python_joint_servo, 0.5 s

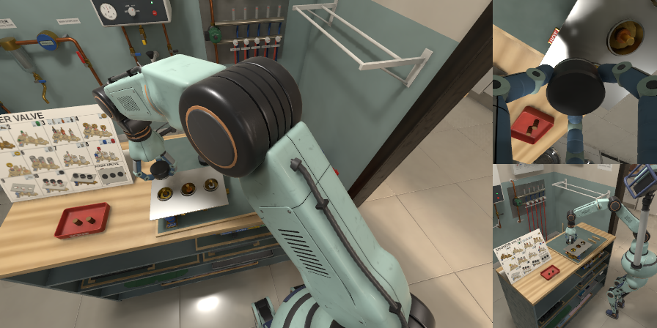R joints -34 35 74 -5 65 -145, 482 331 164, 0 0 -100, -100 -2 0, 49, tips 0 -32 146, 29 17 146, -27 16 146. Torso joints 285. Base. Head -17 52. Camera 44 188 669, 59 -18 -78, -30 -96 0
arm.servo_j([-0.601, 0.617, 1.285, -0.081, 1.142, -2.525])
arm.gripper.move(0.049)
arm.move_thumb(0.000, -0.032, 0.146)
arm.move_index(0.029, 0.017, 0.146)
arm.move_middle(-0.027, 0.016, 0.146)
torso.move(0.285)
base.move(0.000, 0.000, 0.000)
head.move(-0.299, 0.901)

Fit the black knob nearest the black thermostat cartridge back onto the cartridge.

arm.servo_j([-0.698, 0.559, 1.401, -0.083, 1.096, -2.484])
arm.gripper.move(0.034)
arm.move_thumb(0.000, -0.005, 0.135)
arm.move_index(-0.003, -0.003, 0.128)
arm.move_middle(0.004, -0.002, 0.129)
